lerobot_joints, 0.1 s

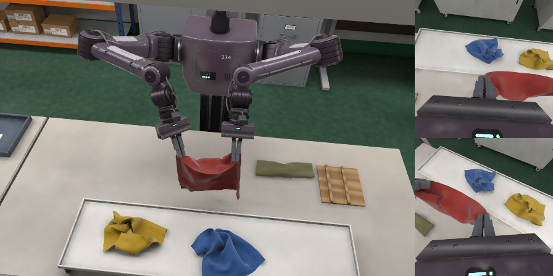R joints 122 50 -106 121 -58 0 -52, 517 -93 1118, 47 33 -81, 58 -82 0, 3. L joints 131 31 -113 120 -70 -6 -2, 515 96 1118, 58 1 -81, 1 -100 0, 3. Torso joints 752. Base. Camera 1406 46 2130, -69 -4 -72, -9 100 3
{"right_j1.pos": 121.8, "right_j2.pos": 50.0, "right_j3.pos": -106.4, "right_j4.pos": 120.6, "right_j5.pos": -58.1, "right_j6.pos": 0.1, "right_j7.pos": -51.7, "right_grip.pos": 3, "left_j1.pos": 131.4, "left_j2.pos": 30.6, "left_j3.pos": -113.3, "left_j4.pos": 120.4, "left_j5.pos": -70.2, "left_j6.pos": -6.2, "left_j7.pos": -1.6, "left_grip.pos": 3, "t1.pos": 752.0, "forward.pos": 0.0, "left.pos": 0.0, "turn_left.pos": 0.0}

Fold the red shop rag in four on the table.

{"right_j1.pos": 120.9, "right_j2.pos": 50.3, "right_j3.pos": -107.3, "right_j4.pos": 122.3, "right_j5.pos": -58.3, "right_j6.pos": -0.5, "right_j7.pos": -51.4, "right_grip.pos": 5, "left_j1.pos": 130.4, "left_j2.pos": 30.6, "left_j3.pos": -114.0, "left_j4.pos": 122.2, "left_j5.pos": -69.9, "left_j6.pos": -6.0, "left_j7.pos": 0.0, "left_grip.pos": 4, "t1.pos": 751.5, "forward.pos": 0.0, "left.pos": 0.3, "turn_left.pos": 0.0}
